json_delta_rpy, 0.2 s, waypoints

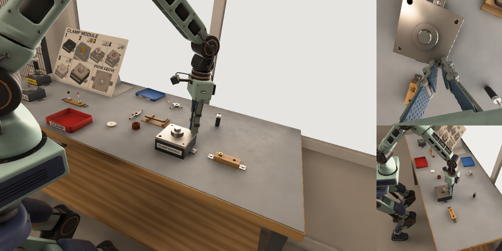R 491 -233 78, 1 0 -100, 70 72 0, 11. Base. Camera -116 -554 468, 76 43 -49, 54 -83 11

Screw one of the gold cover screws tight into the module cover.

{"arm": {"position": {"x": -1.9, "y": 1.1, "z": 0.0}, "rotation": {"roll": -0.1, "pitch": 0.5, "yaw": -30.0}, "grip": 0.00}, "base": {"forward": -0.1, "left": 0.2, "turn_left": 0.0}}
